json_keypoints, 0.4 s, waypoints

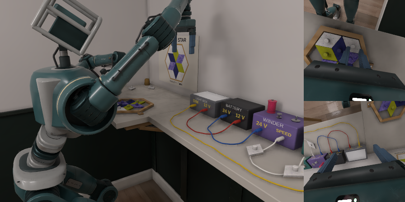R 488 -110 298, 0 0 -100, 0 100 0, 110. L 280 201 52, -19 0 -98, 1 100 0, 27. Base. Camera -94 -894 373, 46 84 -29, 87 -49 -3
{"right": {"points": [488.2, -109.9, 418.1, 488.2, -174.8, 298.1, 488.3, -44.8, 298.2]}, "left": {"points": [303.3, 200.9, 169.5, 280.4, 224.4, 51.8, 279.8, 177.9, 51.8]}, "base": [0.0, 0.0, 0.000]}

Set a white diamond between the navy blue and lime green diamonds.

{"right": {"points": [488.2, -109.8, 418.1, 488.2, -174.7, 298.1, 488.3, -44.7, 298.1]}, "left": {"points": [412.1, 285.3, 194.0, 405.4, 313.1, 74.6, 411.8, 262.0, 73.5]}, "base": [-0.2, -0.1, 0.000]}
